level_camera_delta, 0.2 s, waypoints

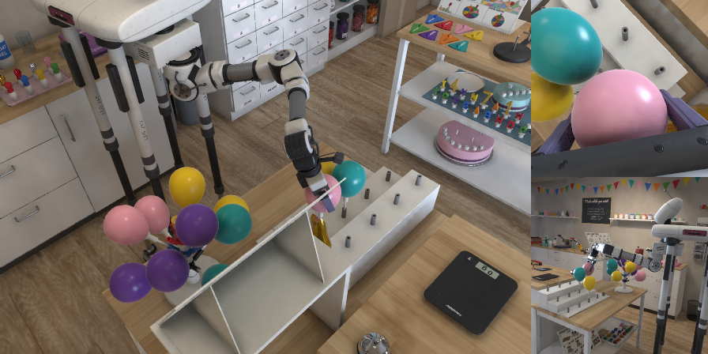R 124 971 915, 35 93 9, 23 1 -97, 106. Base. Camera 2004, -3 70 72, 100 5 0

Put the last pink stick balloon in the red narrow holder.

R501475500500501500494 B500500500
